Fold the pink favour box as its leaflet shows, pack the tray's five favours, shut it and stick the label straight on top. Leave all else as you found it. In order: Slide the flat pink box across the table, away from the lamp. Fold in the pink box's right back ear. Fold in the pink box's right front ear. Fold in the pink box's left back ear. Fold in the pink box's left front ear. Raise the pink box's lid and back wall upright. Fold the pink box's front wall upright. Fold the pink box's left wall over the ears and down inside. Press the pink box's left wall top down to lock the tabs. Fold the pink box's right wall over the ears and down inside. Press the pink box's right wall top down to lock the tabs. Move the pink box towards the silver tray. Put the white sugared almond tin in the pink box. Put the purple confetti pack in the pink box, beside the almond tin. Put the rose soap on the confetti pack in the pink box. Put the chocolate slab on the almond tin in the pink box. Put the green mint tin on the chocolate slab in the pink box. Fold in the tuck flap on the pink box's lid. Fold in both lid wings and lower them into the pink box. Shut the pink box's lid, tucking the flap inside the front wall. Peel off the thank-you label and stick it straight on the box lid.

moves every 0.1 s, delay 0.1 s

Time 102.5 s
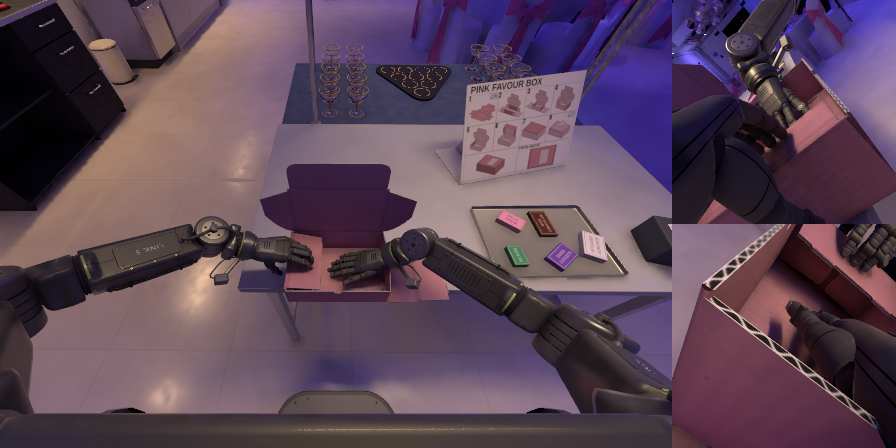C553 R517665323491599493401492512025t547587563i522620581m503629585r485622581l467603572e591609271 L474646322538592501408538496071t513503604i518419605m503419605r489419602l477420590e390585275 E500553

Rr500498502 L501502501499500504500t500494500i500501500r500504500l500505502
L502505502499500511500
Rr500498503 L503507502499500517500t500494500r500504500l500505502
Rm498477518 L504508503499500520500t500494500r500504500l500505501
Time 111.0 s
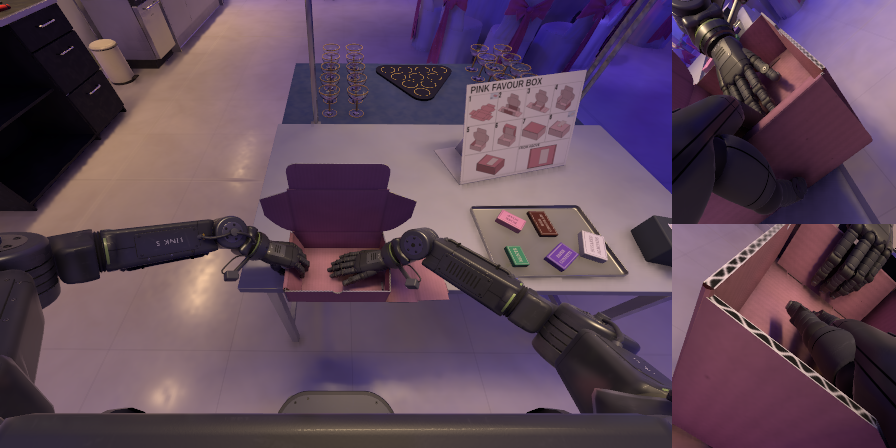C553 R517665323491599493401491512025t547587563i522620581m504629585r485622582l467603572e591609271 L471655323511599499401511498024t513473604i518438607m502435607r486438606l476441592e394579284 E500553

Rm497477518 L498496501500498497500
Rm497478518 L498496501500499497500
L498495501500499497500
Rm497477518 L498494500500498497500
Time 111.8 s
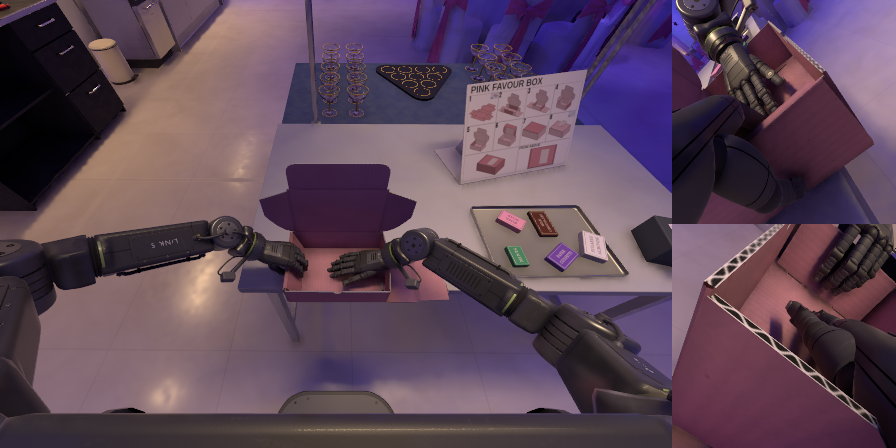C553 R517665322490599493401491512025t547587563i522620581m504629585r485622582l467603572e591608271 L471654323517599500401517498023t513472604i518439607m502436607r485439606l475441592e393580282 E500553

L499496501500499499500
Li500507499
hold
hold
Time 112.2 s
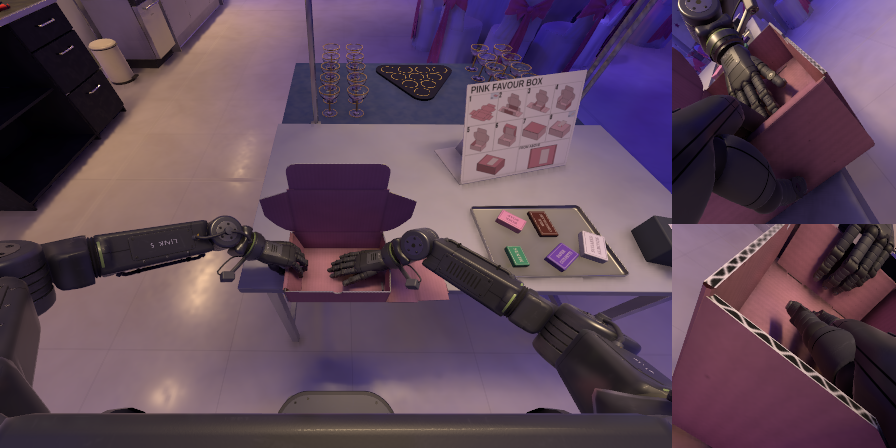C553 R517665322490599493401491512025t547587563i522620581m504629586r485622582l467603572e591608271 L471654323517599499401517498022t513472604i518439608m502436607r485439606l475442592e393580282 E500553

Rm497477518 Lt499496500
Lt501485497
hold
Ll501508499
Li500506499
Rm497477517
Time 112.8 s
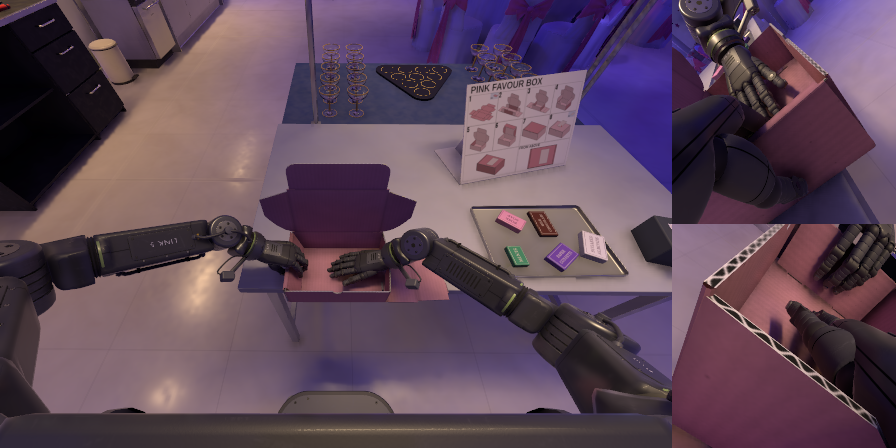C553 R517665323490599493401491512025t547587563i522620581m504629585r485622582l467603572e591609271 L471654323517599499401517498023t512473606i518440608m502436607r486440606l475442593e393580282 E500553

Ll502508498
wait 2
Rm497477518 L498498501
Rm497476518 L497498501
L496498501
L495498501
L494498501
Rm497476519 L494498501
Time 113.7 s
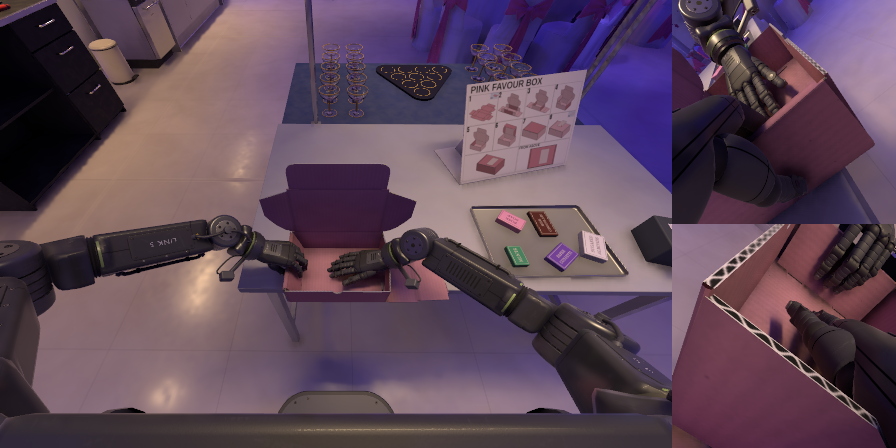C553 R517665323491599493401491512025t547587563i522620581m504629585r485622582l467603572e591608271 L471654323517599499401517499022t513472605i518439608m502436607r485439606l476442592e393580281 E500553

L493497501
Rr499498503
L494496501
hold
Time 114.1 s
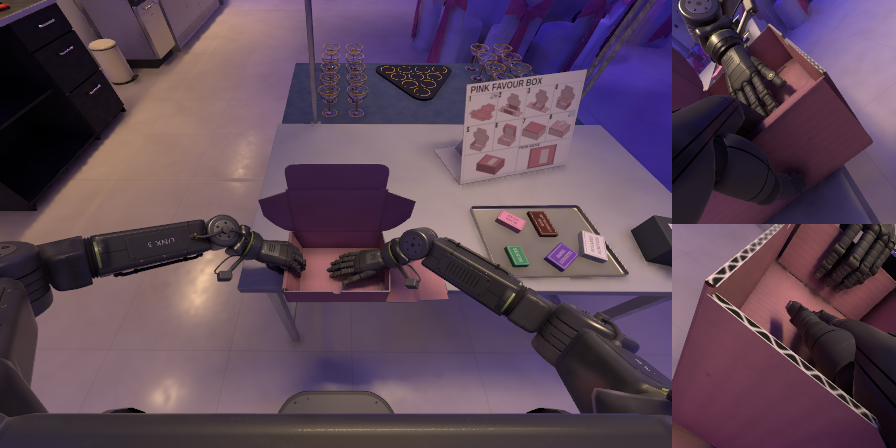C553 R516665323491599493401492512025t547587563i522620581m504630585r485622581l467603572e591608271 L470654323517599499401517499020t513469605i518439608m502436607r485439606l476441592e392580281 E500553

Rm496475520 Lt501488497
hold
hold
Rm496474520 Lt501489497
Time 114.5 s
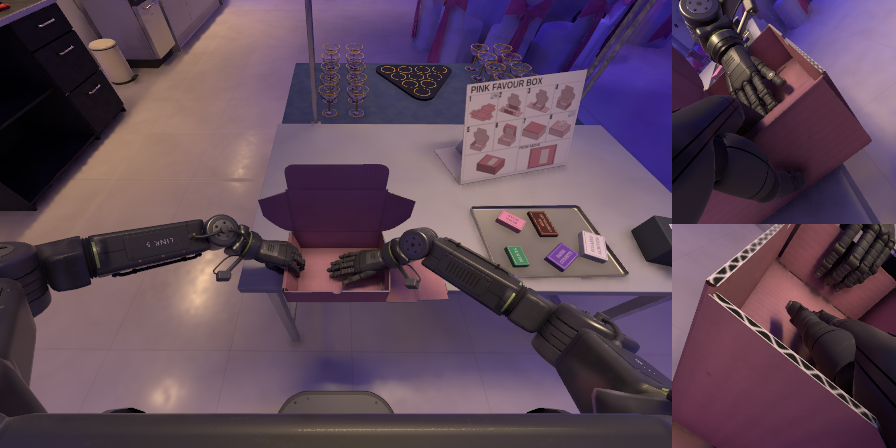C553 R517665323491599493401492512025t547587563i522620581m504630585r485622582l467603572e591608271 L469654323517599499401517499017t513467605i518440608m502436607r486440606l476441592e392580281 E500553

Lt501489497
Rr499498502
hold
hold
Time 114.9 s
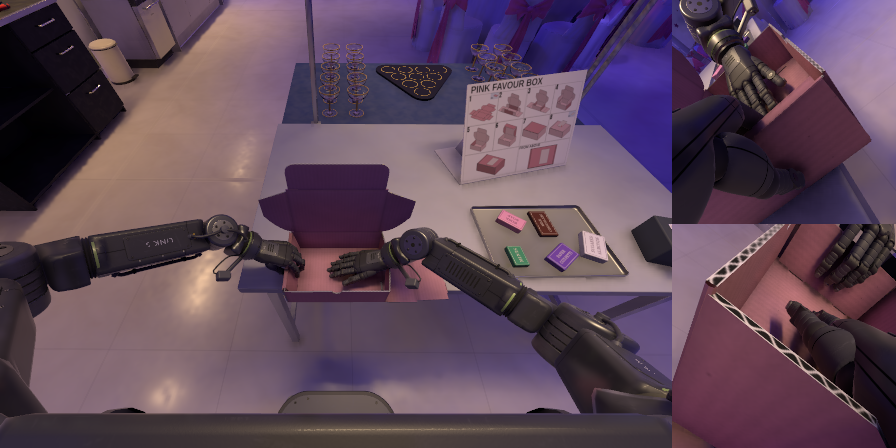C553 R517665323490599493401491512025t547587563i522620581m504629585r485622582l467603572e591608271 L469654323517599499401517498017t513467605i518440608m502436607r486440606l476441592e392580281 E500553

Rm497474519
Rr499499501
hold
Rr499499500 L497497501
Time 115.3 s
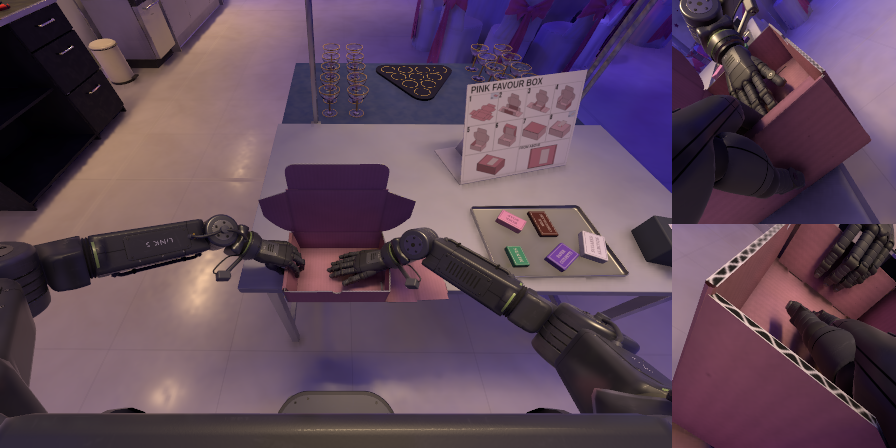C553 R516665323490599493401491512025t547587563i522620581m504629586r485621583l467603572e591608271 L469654323517599499401517498016t513467605i518440608m502436607r486440606l476441592e392579281 E500553

Rr499499500 L495497501
Rr499499500 L494497501
Rr499499499 L493497501
Rr499500498 L492497501
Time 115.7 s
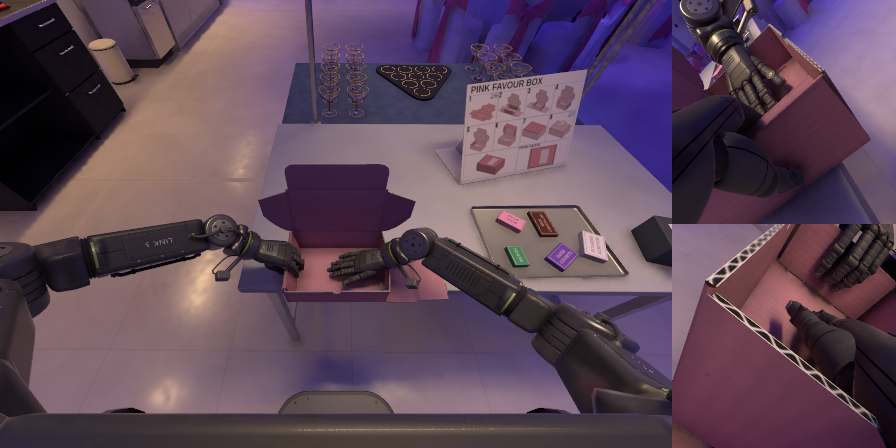C553 R516665323490599493401491512025t547587563i522620581m504629586r485621582l467603572e591609271 L469654323517599499401517499015t513466605i518440608m502436607r486440606l476441592e392579280 E500553

Rr499501497 L492497501
Rr499501496
Rm497474520r499502496 Lt501491497
Rr499501496 Lt501490497
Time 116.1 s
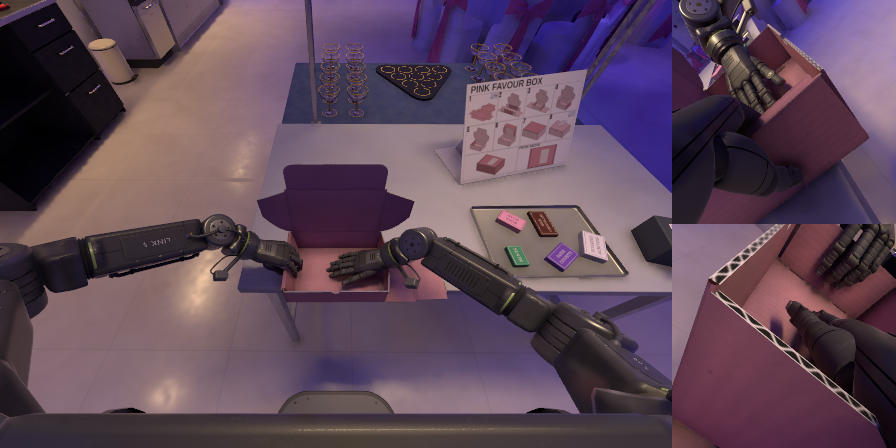C553 R516665322491599492401492512025t547587563i522620581m504630584r485623580l467603572e590608271 L468654323517599499401517499014t513464605i518440608m502436607r486440606l476441592e391579280 E500553

Rr500500499 L495497501t501489497
Rm497472522r501499502
Rr501500501 Lt501489496
Rm497471522r501500502 Lt501489496
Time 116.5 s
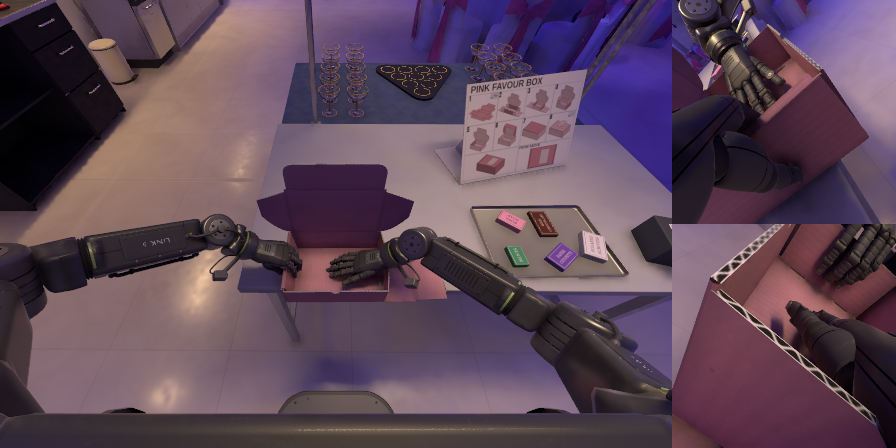C553 R516665323492599492401493512026t547587563i522620581m504631583r484623578l467603572e590608271 L468654323517599499401517499013t513463605i518440608m502436607r486440606l476441592e391579280 E500553

Rr500498503
Rm496471522r500498503 L495497501
L493497501
Rm496470522r500498503 L492497501
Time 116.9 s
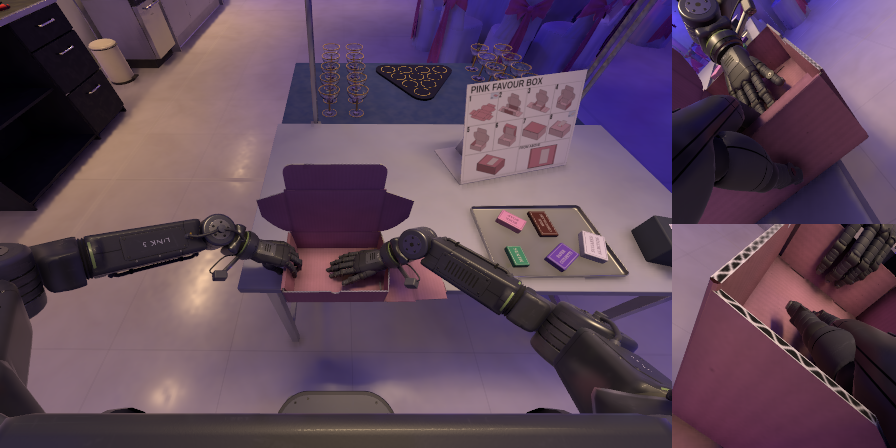C553 R516665323491599492401492512026t547587563i522620581m504631584r485623580l467603572e590608271 L468654323517599499401517499013t513463605i518440608m502436607r486440606l476441592e391579280 E500553

L491496501
Rr500497503 L491496501
Rr500496504 L491496501
L492497501
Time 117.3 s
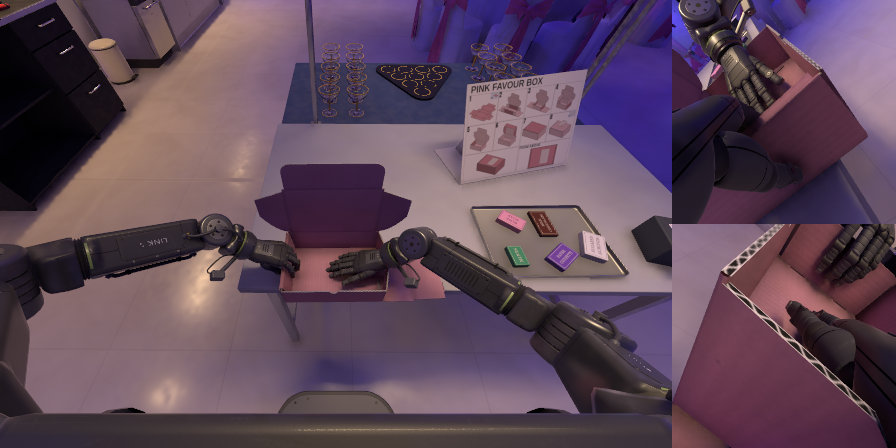C553 R516665322491599492401492512025t547587563i522620581m504630584r485623580l467603572e590608271 L466653322516599499401516499012t513463605i518440608m502436607r486440606l476440592e390579279 E500553

hold
hold
hold
Rr500496504
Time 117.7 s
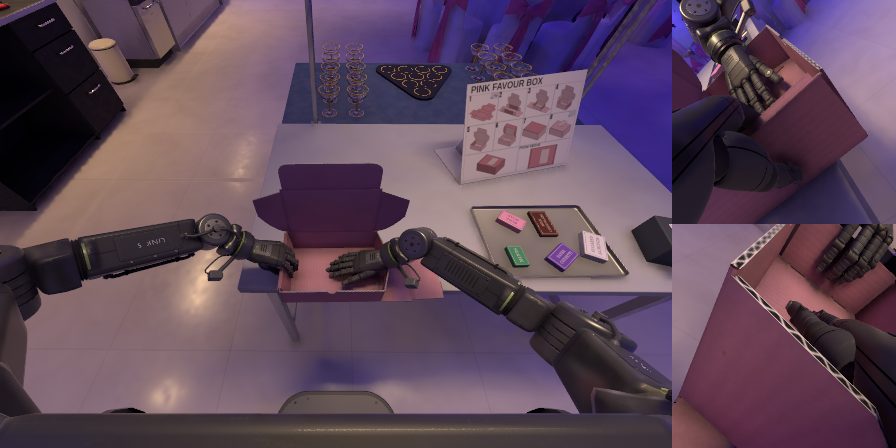C553 R516666322490599492401491512025t547587563i522620581m503630584r485623580l467603572e590609271 L465653322516599499401516499012t513462605i518440608m502436607r486440606l476440592e390579279 E500553

Rr500496505
hold
Rm497470522 L497497501501497500500
Rr500495505 L499496502501497502500
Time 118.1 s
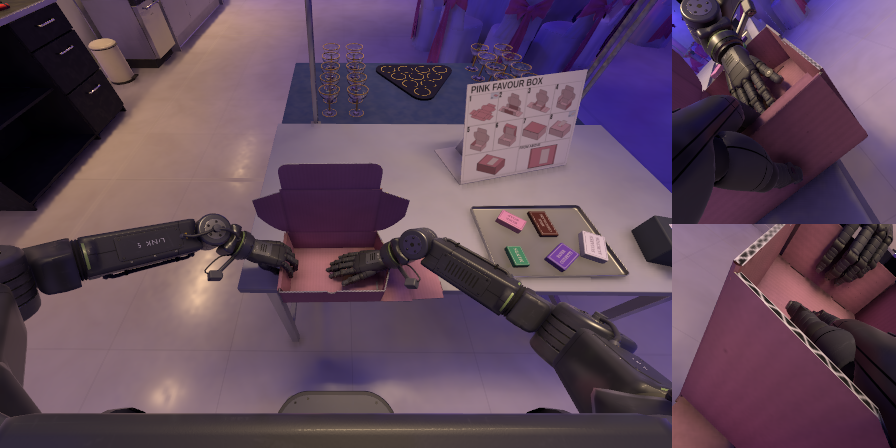C553 R516666322490599492401491512026t547587563i522620581m503631584r485623580l467603572e590609271 L465653322516599499401516499012t513462605i518440608m502436607r486440606l476441592e390579279 E500553

L502496502500497504500
Rr500495506 L504496502500497505500
L506497501500497506500
Rm498471522r501495506 L508497501500497506500t501489496
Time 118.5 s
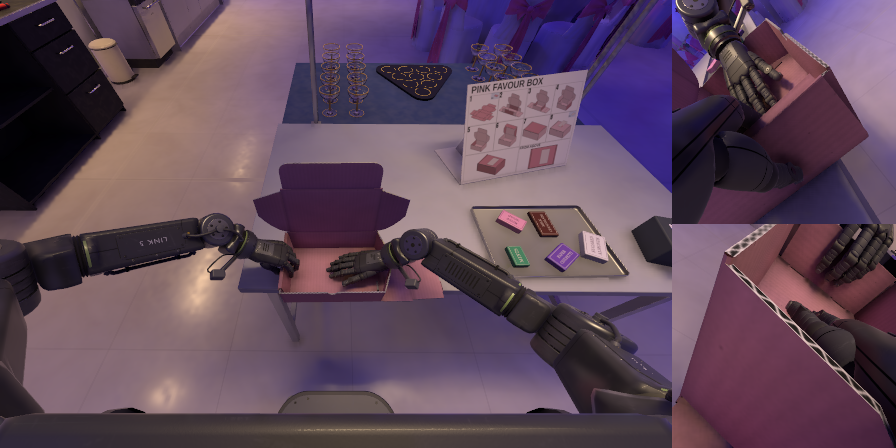C553 R517666322489599492401490512025t547587563i522620581m503630584r485623581l467603572e591609271 L466653323511599499401511498012t514463605i518442607m502436607r486442606l476442592e392577281 E500553

Rr501494506 L509498501500498506500t501487496i500505500r501505499
L509498501500498506500t501486495
Rm498471521 L507498501501499505500r500504500
Lt501484494r500504500l500504499
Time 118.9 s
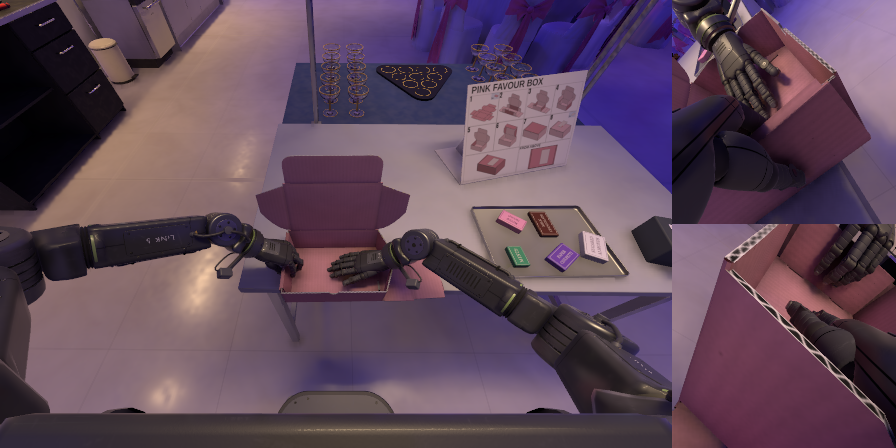C553 R517666323489599492401490512025t547587563i522620581m503629585r485621582l467603572e591609270 L468653323504600499400504496014t514466606i519445608m502436607r487444605l477446592e394574284 E500553

Li500503499r500504500
L503498500500499500500
hold
Rm499472520r501496504
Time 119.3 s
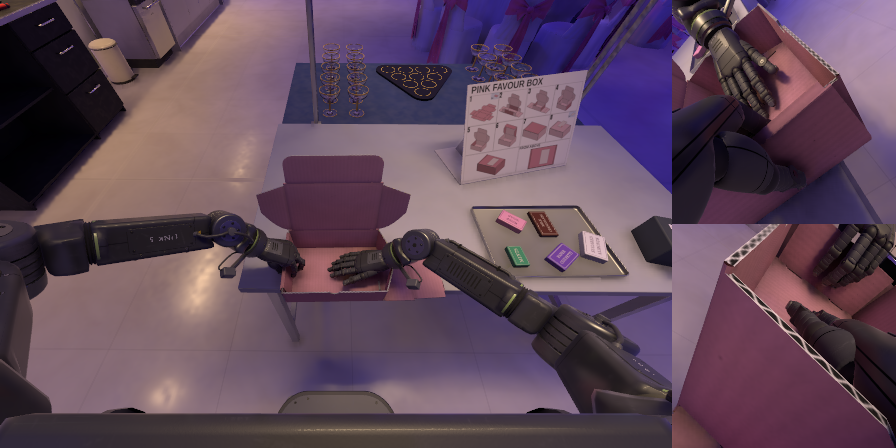C553 R517666323488599492401489513025t547587563i522620581m503629586r485621582l467603572e591609270 L469653323502600499400502496014t514467606i519446607m502436607r486445606l477447591e394574285 E500553

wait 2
Rm498473520 L503500501500500502500
L503502501500500504500
L504503501500500505500
Rm499473520 L504505501500499506500
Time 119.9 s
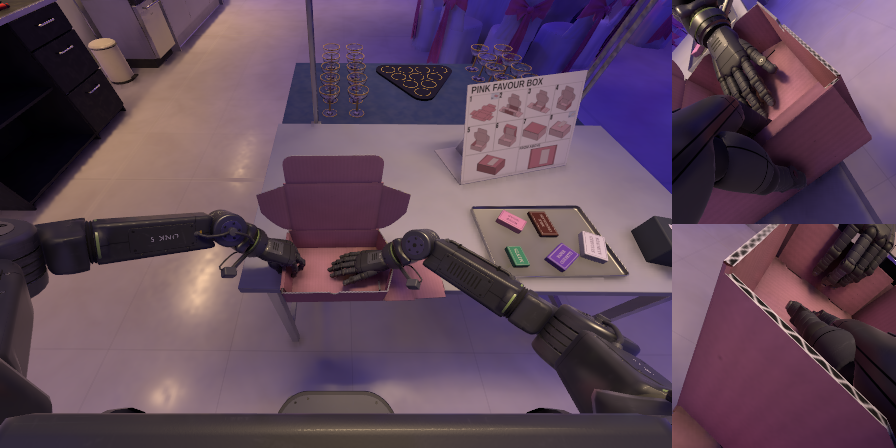C553 R517666323488599492401489513025t547587563i522620581m503629586r485621582l467603572e591609270 L469653323500600499400500496014t514467606i519446607m502436607r486446606l477447591e394573286 E500553

L503506501500499506500
L503508501500499506500e509495510
L503509501499500506500
L503509501499500506500i500503500
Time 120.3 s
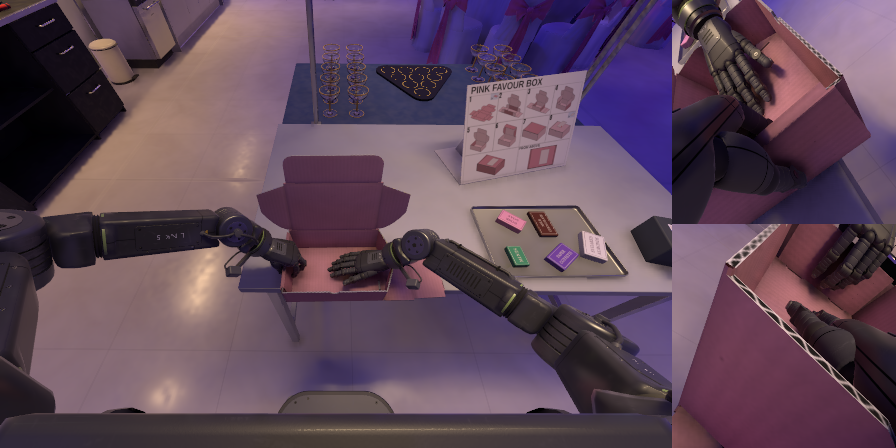C553 R517666323488599492401489513025t547587563i522620581m503629586r485621582l467603572e591609271 L469654324493600500400493495014t514468606i519446607m502436607r486446606l477448591e397571289 E500553

L502508501i500504499
Li500506499
L502505500
hold
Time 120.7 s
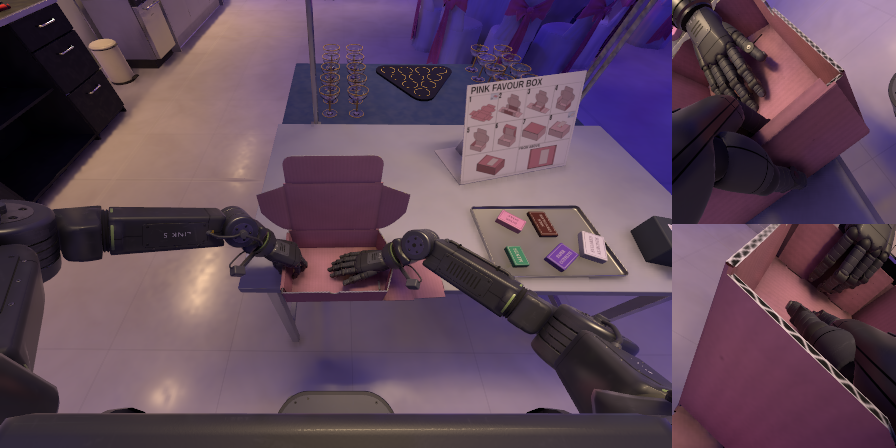C553 R517666323488599492401489513025t547587563i522620581m503629586r485621582l467603572e591609271 L469655324489599499401489496014t514468606i519446607m502436607r486446606l477448591e398571291 E500553

hold
Li498501499m501504498r503499499
Li498511497m501509500r504509497
Lm501510499
Rm500473520 Li499511497m500510499r502508498
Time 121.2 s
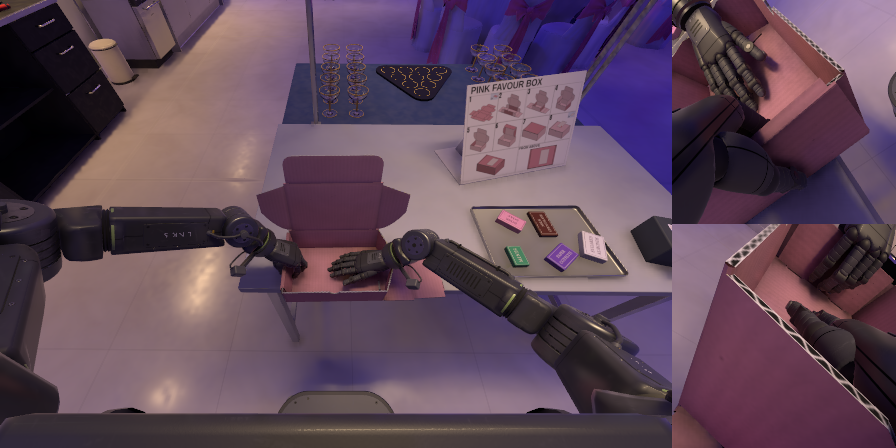C553 R517666323488599492401489513025t547587563i522620581m503629586r485621582l467603572e591609271 L469655324489599499401489496011t514468606i518447607m503441607r489446605l477449591e399571291 E500553

Lm500511497r501505498
Rr501496505 Li499507498m500510497
Lt501481494m501511496r500503499
Rr500497504
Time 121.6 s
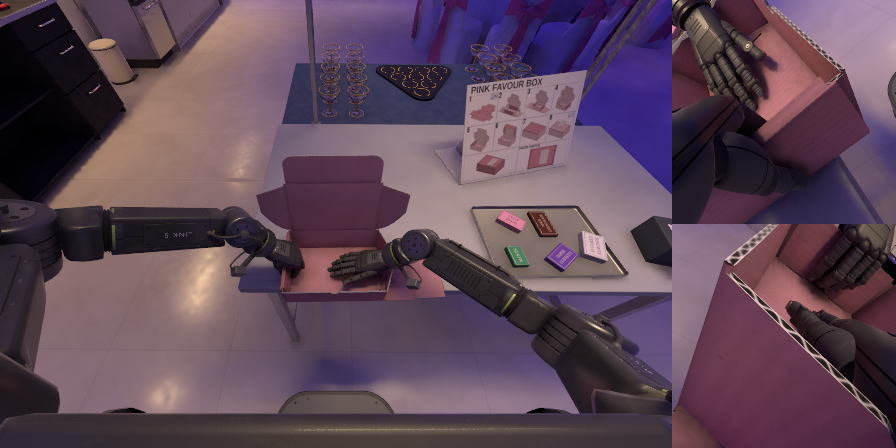C553 R517666323488599492401489513025t547587563i522620581m504629585r486621582l467603572e591609271 L469656324488599499401488496006t514468606i518450606m503450606r489449604l477449591e399571291 E500553

hold
Rr500497503 Li499506498r501503499
Li499507498r501504498
Li499508497r501505498
Rr500497504 Lr501505498
Rm499472520 Li500508497
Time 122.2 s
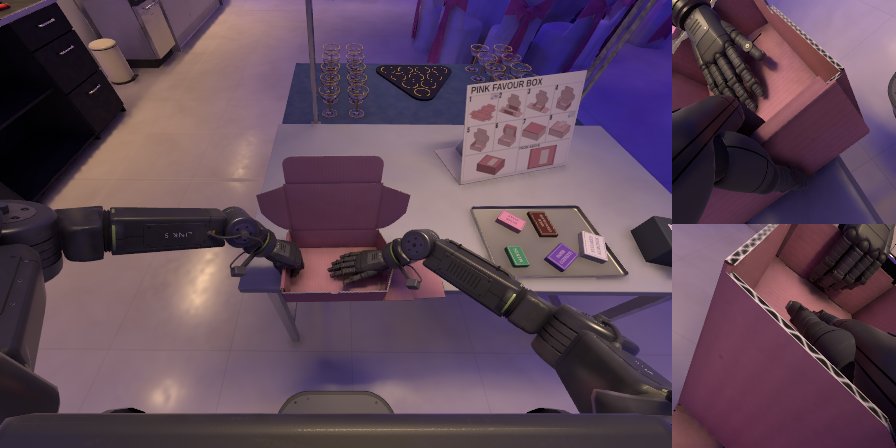C553 R517666323488599492401489513025t547587563i522620581m504629585r485622582l467603572e591609270 L469656324489599499401489496005t514469606i517451606m504451605r490451604l477449591e398571291 E500553

Rr500497503 L501503500
Rr500494506 L501504499500500501500
Rr500493507 L500505499500500502500
Rr500498502 L500506499
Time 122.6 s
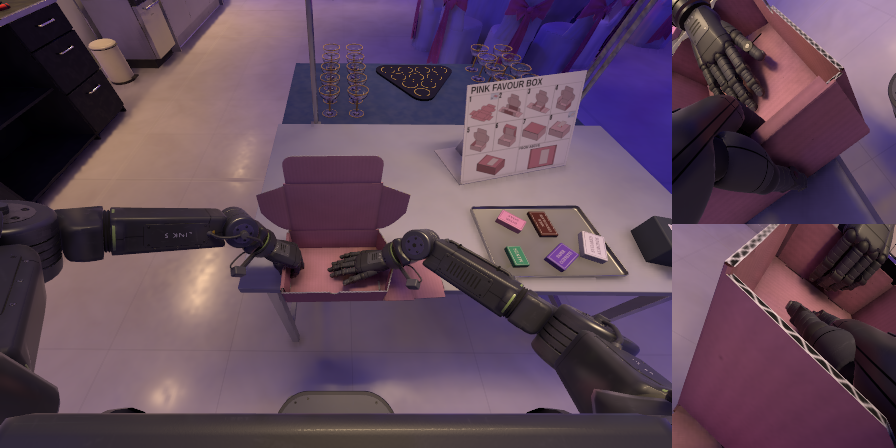C553 R517666323488599492401489513024t547587563i522620581m504628586r486621583l467603572e591609270 L469656324489599499401489496005t514469606i517452606m504451605r490451604l477449591e399571291 E500553

Rm499474519 L499507499
L499508499499499502500
Rr499498501 L499508499
Rr499498501 L499508499
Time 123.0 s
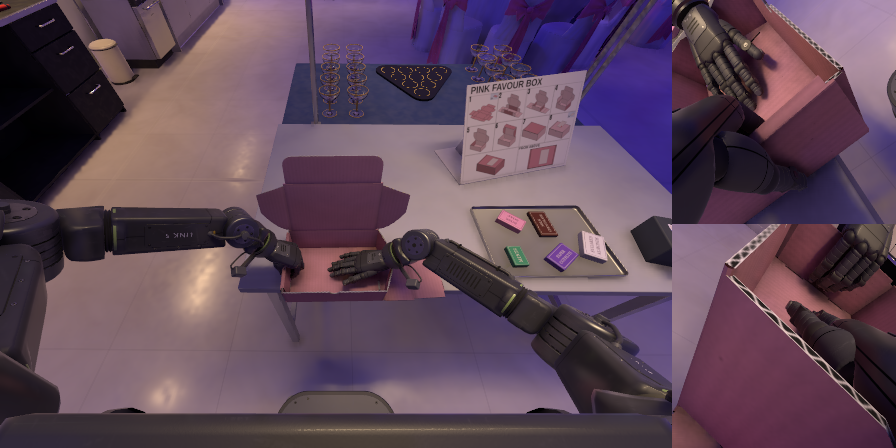C553 R517666323488599492401489513024t547587563i522620581m504628586r485621583l467603572e591609271 L469656324488599499401488496005t514468606i517451606m504451605r490451603l477449591e399571291 E500553

Rm499474519r500498500 L499508499500500502500
Rr500498500
Rr500495503
Rr500498501
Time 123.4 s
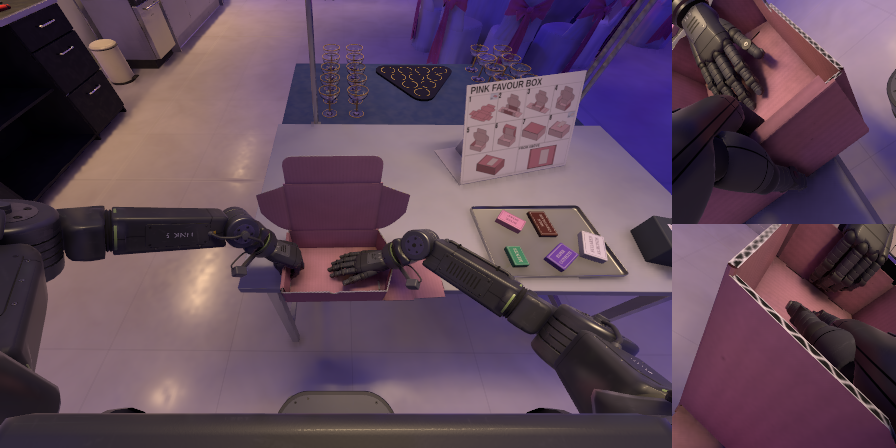C553 R517666323488599492401489513025t547587563i522620581m503629585r485621582l467603572e591609271 L469656324488599499401488496005t514468606i517451606m504451605r490451603l477449591e399571291 E500553

Rr500500499
Rr500501499
Rr500498503 L499508499499500501500
L499508499499500498500
Rr500497504 L499507499500499494500
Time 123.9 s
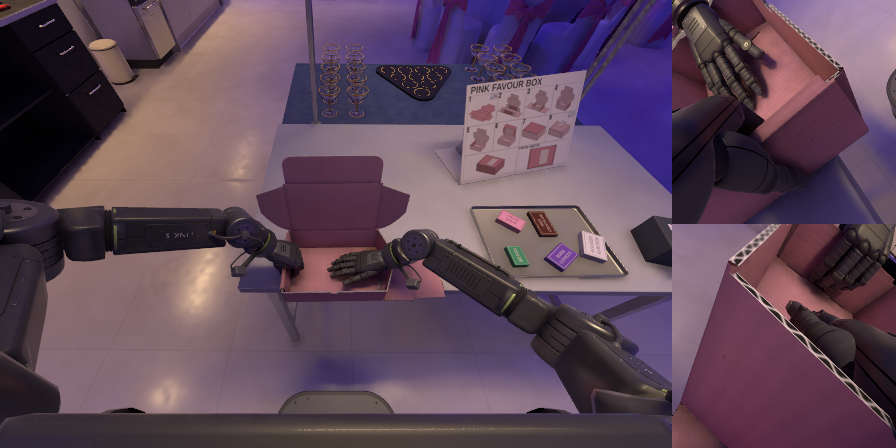C553 R517666323488599492401490513025t547587563i522620581m503629585r485622581l467603572e591609271 L469656324488599499401488496005t514469606i517452606m504451605r490451603l477449591e399571291 E500553

Rm500474520r500499502 L499506499500499491500
L499505499500499490500
Rr500498503 L500505499500500489500
Rr500496504 L499506499500500489500
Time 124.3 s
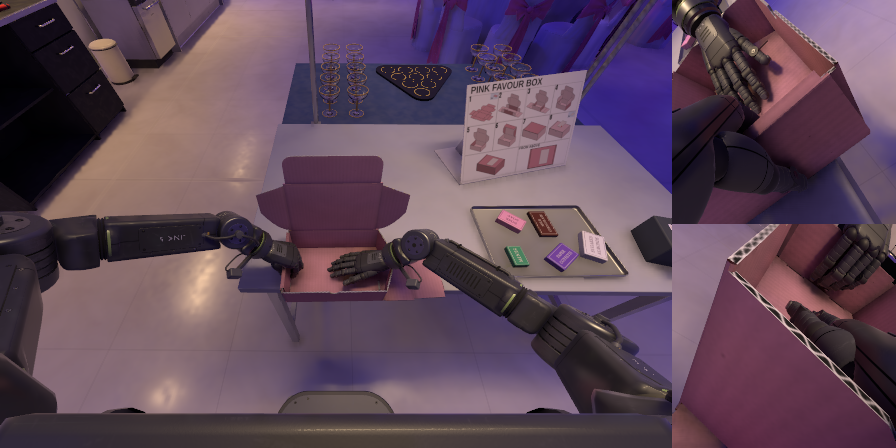C553 R517666323488599492401490513025t547587563i522620581m504630585r485622581l467603572e591609271 L469656324500600499400500496005t514469607i517453605m504452605r490452603l477449591e396575287 E500553

L499507499501500489500
L498509499501500489500
Rr500497504 L499510499500500489500
Rr500498503 L499510499500499489500
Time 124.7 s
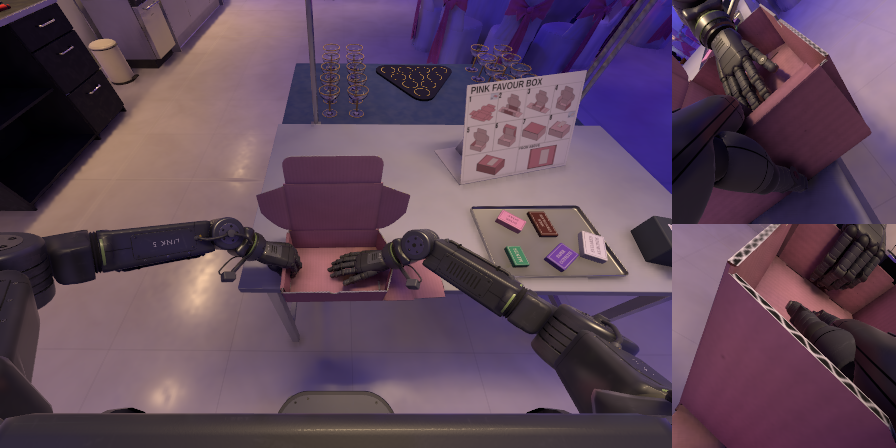C553 R517666323489599492401490513025t547587563i522620581m503629585r485622581l467603572e591609271 L469657324512599500401512496005t513470607i517453605m504452605r490452603l477449591e393579283 E500553

Rr500497504 L500510499500499492500
Rr500496504 L500510499
hold
Lr501504498
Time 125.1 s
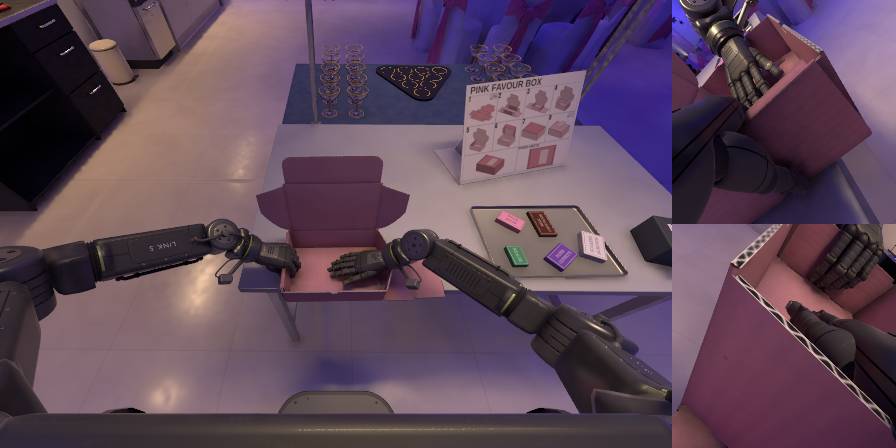C553 R517666323489599492401490513025t547587563i522620581m503629585r485622581l467603572e591609271 L469657324517598501402517496005t513471607i517454605m504453604r490452603l477449591e393582281 E500553

Lr501505498
Rr501496505
Lr500505498
Rm501474520
L500508499t501489498i500503499m500503499r500503499
L500507498499499499500t500499500i500501500m500501500r501500500l501500500
Rr500496504 L500505498499499501500t500501500i500499500m500499500r500499500l500499500
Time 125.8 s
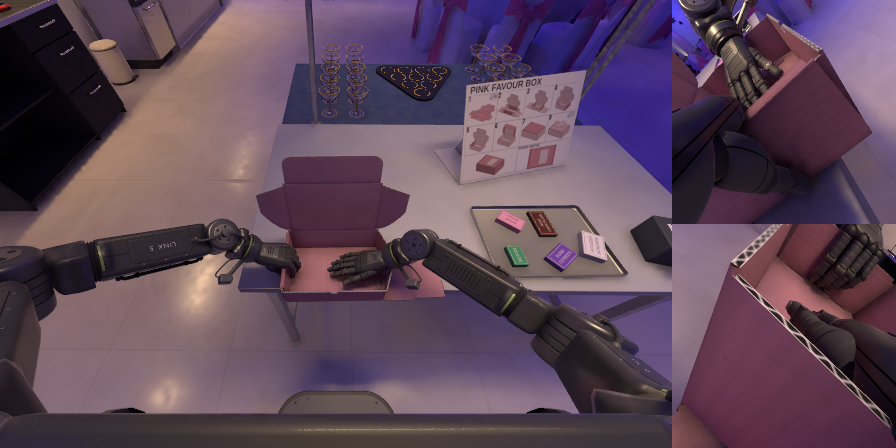C553 R517666323489599492401490513025t547587563i522620581m504629585r485622582l467603572e591609271 L469657324517598501402517496005t513471607i517454605m504453604r491453603l476449591e393582281 E500553

L500504498499499502500t500501500i500498500m500498500r500498500l500498500
L500502499499499504500i500497500m500497500r500497500l499497500
L499500499499499505500t500502499i500497500m500497500r500497500l500497500
Rr499496505 L500499499499499506500t500508498i500492500m500491500r500492500l500492501
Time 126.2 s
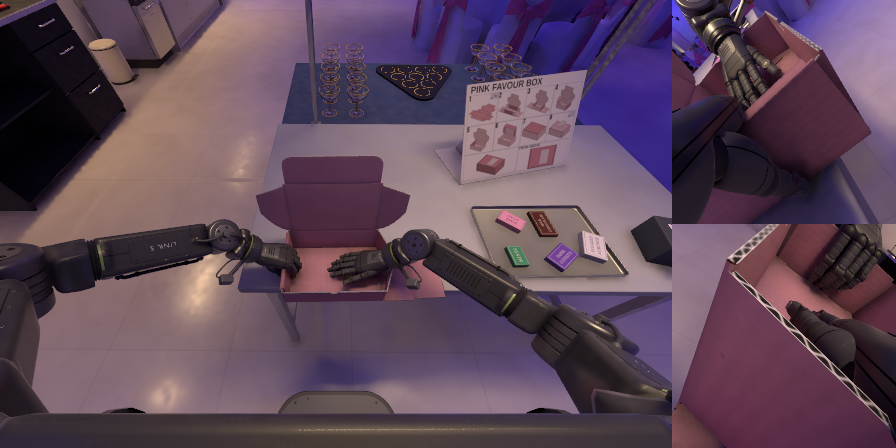C553 R517666323488599492401490513025t547587563i522620581m504629585r486622582l467603572e591609270 L469657323514599501401514496011t513474607i517451605m504450605r491450603l476446591e393580282 E500553

Rm499474520 L501497499499499506500t500507498i500491500m500490500r499493500l500490501
L501497499499500505500t500504498i500493500r499494500l501489500
Rr499497504 L501497500500500503500t499500499i500498500m500498501r499499500l501495500
Rr499496504 Li500501500m500502501l501500500
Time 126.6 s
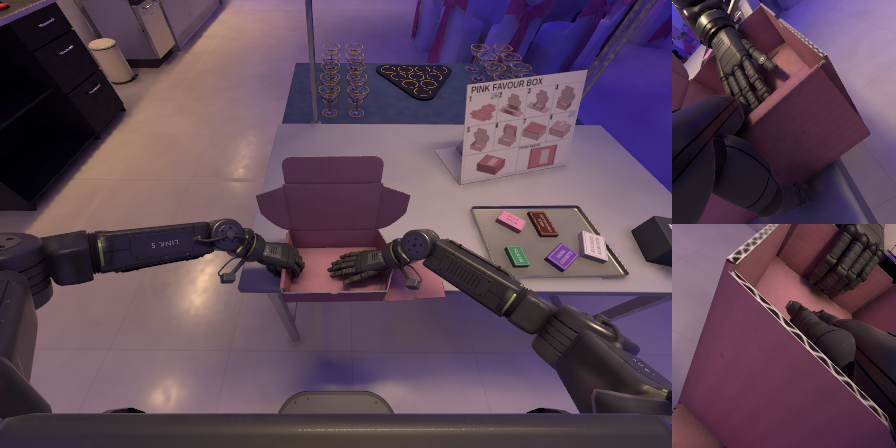C553 R517666323488599492401489513025t547587563i522620581m504629585r486622582l467603572e591609270 L469657323508600500400508495025t513479605i517442605m504441605r491443603l476436592e393577283 E500553

Li500502500m500503500l500504500
Rm499475520r499495505 Lt500499500l500505500
Rr499497503 Ll500505500
Rr499497503 Ll500504500
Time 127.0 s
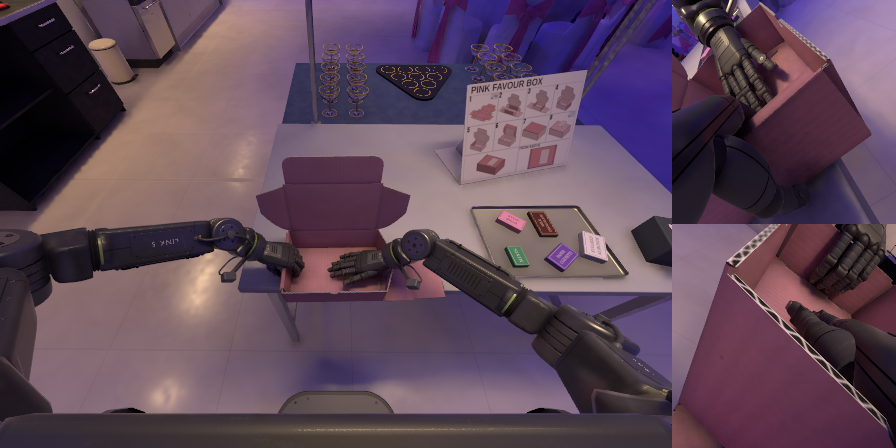C553 R517666323488599492401489513025t547587563i522620581m504629586r486621583l467603572e591609270 L469656323507600500400507495022t512478605i517444605m504443605r490443603l477439592e394577284 E500553

Rr499497502
L500501499
Rm499476518r498497502
Rr498497501 L501500499
Rr498498500 L501500499
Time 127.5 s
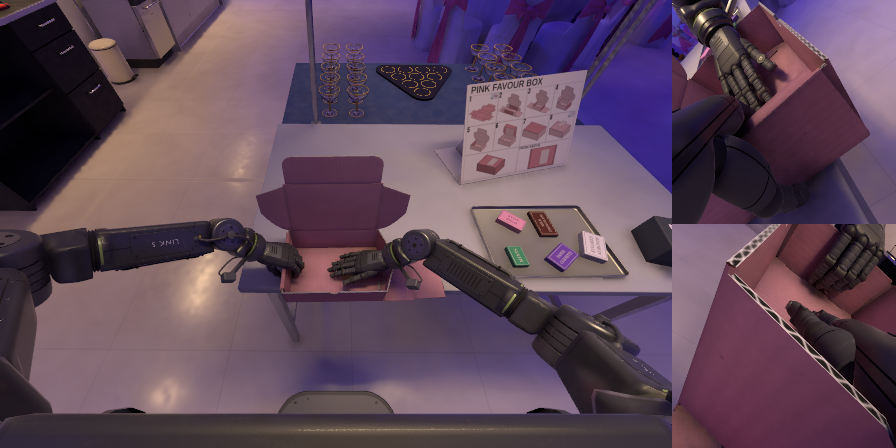C553 R517666323488599492401489513025t547587563i522620581m504629586r485621583l467603572e591609270 L469656323507600500400507495022t513478605i517444605m504443605r490443603l477442592e394577284 E500553

Rr499498500
Rr499497501
hold
Rr499498501 L500498500500500501500t500503500i500497500m500497500r499497499l500497500
Rr499498502 L501490499500500504500t500508500i500491500m500492500r499491499l500492500
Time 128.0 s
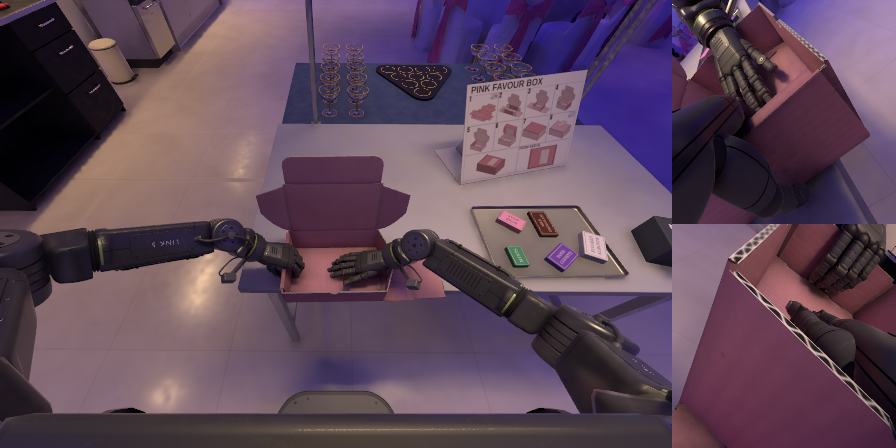C553 R517666322488599492401489513025t547587563i522620581m504630585r485621580l467603572e591609270 L469656323507600500400507495022t513478605i517444605m504443605r490443603l477442592e394577283 E500553

Rm499474520r500498503 L501480500499500506500t500511500i500489500m500490500r500491500l500490500
L501469500499500506500r500492500l500492500
L499463501
Rr500498503 L497458500
